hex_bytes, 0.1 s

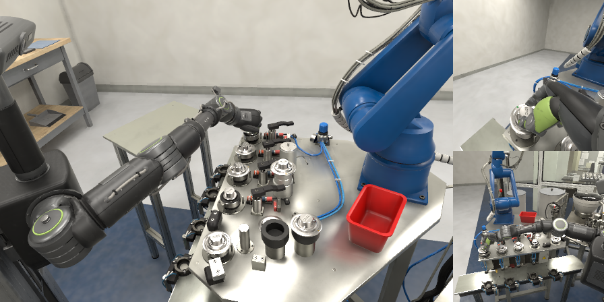R 37 565 1005, 0 78 63, 100 0 0, 15, tips 15 27 113, 19 67 113, 6 50 63, -12 46 57, -25 44 52. Camera 808, -5 56 83, 100 9 0

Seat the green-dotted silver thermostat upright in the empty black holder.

8698037087C67FE84BFFF80080080080080080080080080080080D7F47FE80D7F9
